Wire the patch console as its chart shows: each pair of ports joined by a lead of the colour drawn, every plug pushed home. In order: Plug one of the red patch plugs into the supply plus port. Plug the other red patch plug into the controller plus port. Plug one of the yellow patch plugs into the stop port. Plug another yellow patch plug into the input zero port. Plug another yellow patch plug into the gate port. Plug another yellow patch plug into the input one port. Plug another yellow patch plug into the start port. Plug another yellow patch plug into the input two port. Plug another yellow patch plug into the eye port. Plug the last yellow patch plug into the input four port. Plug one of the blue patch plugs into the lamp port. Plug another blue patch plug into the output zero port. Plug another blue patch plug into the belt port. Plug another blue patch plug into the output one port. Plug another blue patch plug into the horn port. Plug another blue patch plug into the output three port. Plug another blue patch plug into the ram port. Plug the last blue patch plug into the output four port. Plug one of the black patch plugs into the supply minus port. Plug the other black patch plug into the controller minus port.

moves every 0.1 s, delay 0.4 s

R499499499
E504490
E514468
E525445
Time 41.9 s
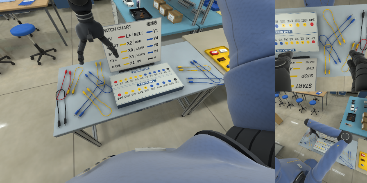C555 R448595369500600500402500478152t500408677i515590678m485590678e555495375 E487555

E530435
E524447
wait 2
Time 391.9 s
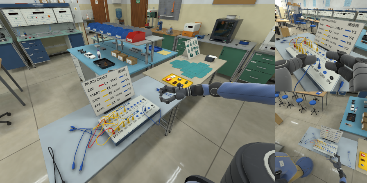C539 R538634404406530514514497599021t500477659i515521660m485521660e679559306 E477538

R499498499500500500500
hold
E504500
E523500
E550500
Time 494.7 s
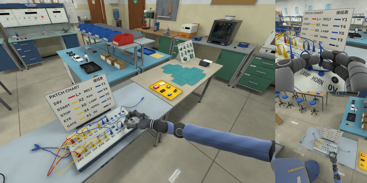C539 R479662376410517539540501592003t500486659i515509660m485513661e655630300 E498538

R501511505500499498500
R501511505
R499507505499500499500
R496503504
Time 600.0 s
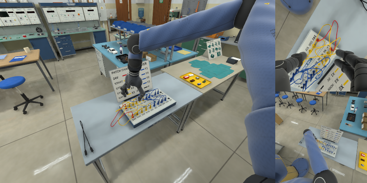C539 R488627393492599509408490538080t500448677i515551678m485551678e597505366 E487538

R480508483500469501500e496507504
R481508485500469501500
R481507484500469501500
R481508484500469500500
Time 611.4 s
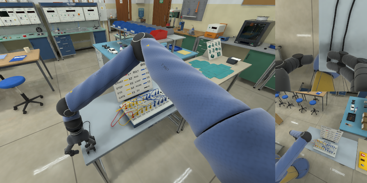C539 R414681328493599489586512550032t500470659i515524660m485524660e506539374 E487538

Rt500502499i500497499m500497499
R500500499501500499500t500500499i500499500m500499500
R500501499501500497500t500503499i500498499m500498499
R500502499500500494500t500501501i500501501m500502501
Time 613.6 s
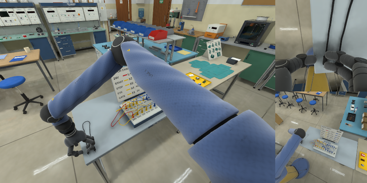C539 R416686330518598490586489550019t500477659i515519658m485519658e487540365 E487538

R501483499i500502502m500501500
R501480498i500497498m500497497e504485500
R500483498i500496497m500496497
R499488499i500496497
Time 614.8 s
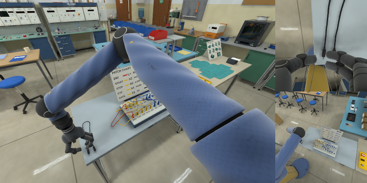C539 R417677329518598490586490550021t500478659i515521660m485522660e489533365 E487538

R504517502502502497500
R503515500501501498500e498521502
R501510500e502522504
R501506500e505517505
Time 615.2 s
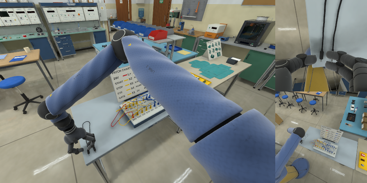C539 R419681331521597491586486548021t500478659i515521660m485521660e488535365 E487538

Re502510502
hold
hold
Rt500504500i500495500m500495500
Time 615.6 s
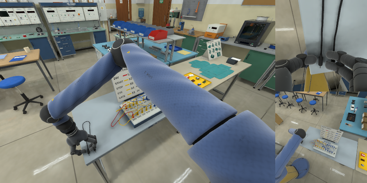C539 R420687331523597491587483547021t500478659i515521660m485521660e487542365 E487538

hold
Ri500495500m500495500
Rt500503501i500495500m500495500
Ri500495500m500495500
Rt500503500i500495500m500495500
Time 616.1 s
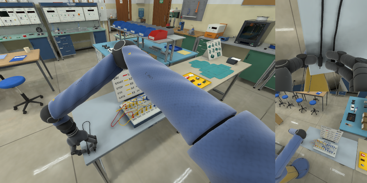C539 R420687332523597492587483547019t500479658i515520660m485521660e487544366 E487538

Rt500504500i500495500m500495500
Rt500504500i500495500m500498500
Rt500499500i500495500m500500499
Rt500503498i500497498m500496498
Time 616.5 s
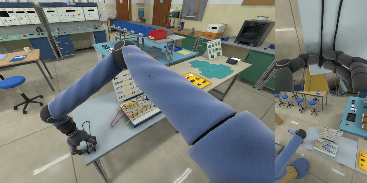C539 R420687332523597492587483547008t500483659i515514660m485514660e487544366 E487538

Rt500505497i500496497m500494497
Rt500504498i500498498m500495498
Rt500504498i500497498
Rt500505497
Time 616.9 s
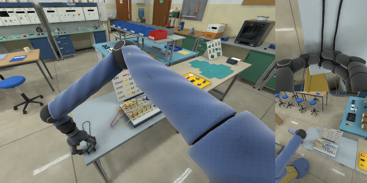C539 R420687332523597492587483547004t500485659i515510661m485513661e487544366 E487538

Rm500494497
hold
Rt500506497i500496498m500493497
hold
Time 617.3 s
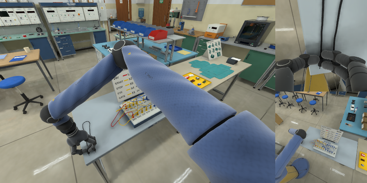C539 R420687332523597492587483547004t500484659i515509660m485512661e487544366 E487538

Rt500507496i500495497
hold
Rt500508496i500494497m500492496
hold
Rt500509495i500494497m500491496
hold
Rt500510494i500493496m500490495
hold
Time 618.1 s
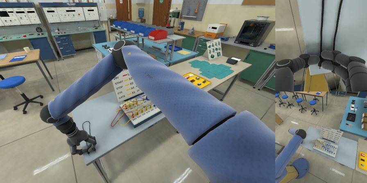C539 R420687332523597492587483547003t500485659i515509660m485512661e487544366 E487538

R500498499t500511494i500492496m500489495
R500496499
R500491499t500512493i500492495m500488494
R500483500t500513492i500491495
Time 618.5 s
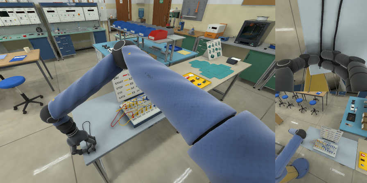C539 R420687332523597492587483547003t500485659i515509660m485512661e487544366 E487538

R501476501500503500500
R503472503500508500500t500514491i500490494m500487492
R504471506500514500500
R505475509500520500500
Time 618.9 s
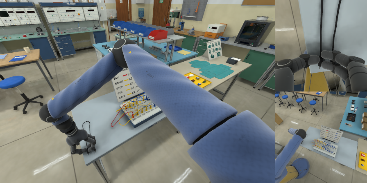C539 R420686331523597492587483547003t500485659i515508660m485512661e488543366 E487538

R505478512499526500500t500515491i500489494m500486492
R506481513499529499500
R507483514500530499500t500516490i500489493m500485491e530494511
R507483514500531500500e531487509
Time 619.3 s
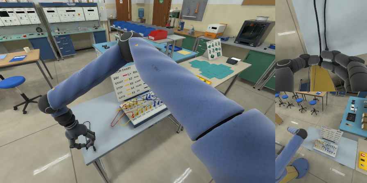C539 R421675333521597489592484536003t500485659i515508660m485512661e494537368 E487538

R506481514500531500500e535495511
R506481513499531500500e537506512
R507483513499531500500e540507512
R507483513500531500500
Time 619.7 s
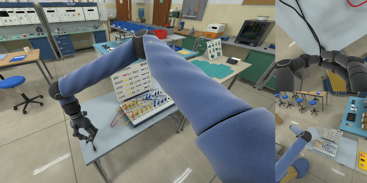C539 R423666339515597481599483495003t500485660i515508660m485512661e507536373 E487538

R506482512500531500500
R506483511500531500500
R506483511500531500500
R506482511499531500500
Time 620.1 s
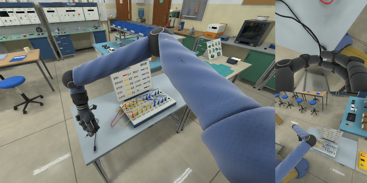C539 R426657346503597476582484445002t500485660i515508660m485512661e523535378 E487538

R505481513499531500500
R505481513500530500500e528502502
R505482512500530500500e526499501
R505482511500531500500
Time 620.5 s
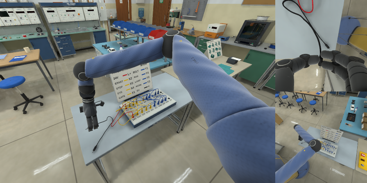C539 R429650351491597477548484414002t500485660i515508660m485512661e539538381 E487538

R505483511500531500500
R505483512500531500500
R506482512500531499500
R505479509499530498500e508481497
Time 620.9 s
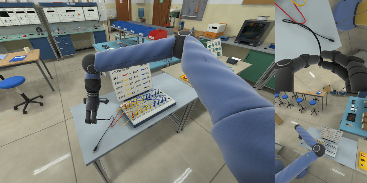C539 R431642358481597483503483401002t500485660i515508660m485512661e551539382 E487538

R503476507498529496500e498464494
R501472505497529494500e491457492
R500470504495528493500e488459491
R500468503494528493500e489460490
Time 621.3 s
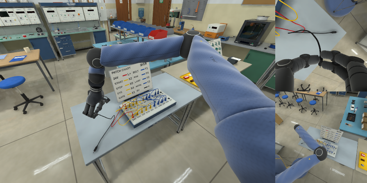C539 R434635363476597493457483411002t500485660i515507660m485512661e559539382 E487538

R501467503493528494500e492462489
R502466503492528494500e496471491
R502466503491527495500e498470489
R501468503490527497500e503478491
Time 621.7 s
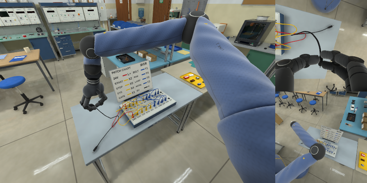C539 R435622366482598496422484439002t500485660i515507660m485512661e557521379 E487538

R500467503490528498500e508488495
R501468504490528498500e511486494
R502468503490527499500e515489495
R501467502490528501500e521500499
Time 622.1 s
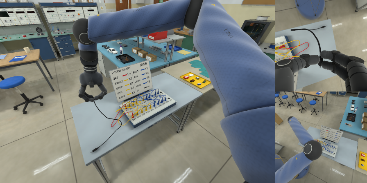C539 R436608368487599490403485479002t500485660i515507660m485512661e555506374 E487538

R502468502490528502500e526508502
R503467503490527503500e529510502
R503464504489525505500
R502461504488521507500
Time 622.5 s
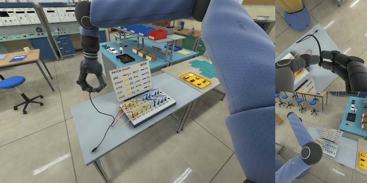C539 R437594370482597482404487524002t500485660i515507660m485512661e560499371 E487538

R503455504485515510500
R505450505483508514500
R507445507480503516500
R506441509478499518500
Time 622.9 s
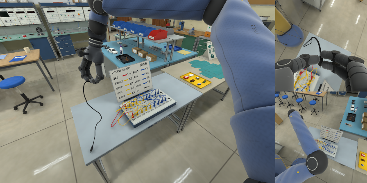C539 R438579372468592477422488561002t500485660i515507660m485512661e572503372 E487538

R504440509478497519500
R503441508478497520500
R502445507479498519500
R501453506481499517500
